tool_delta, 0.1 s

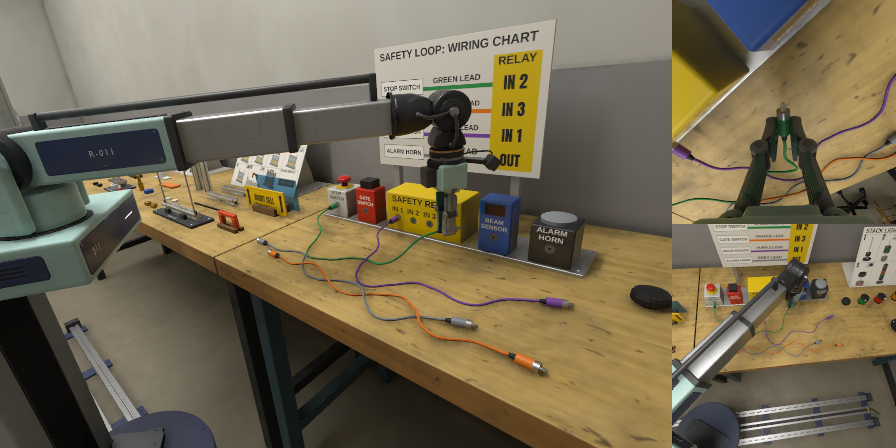R 194 300 692, 0 100 0, 17 0 -99, 13. Base. Camera 381, -4 37 93, 99 10 0

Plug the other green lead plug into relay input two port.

R470460500500500474487 B500500500
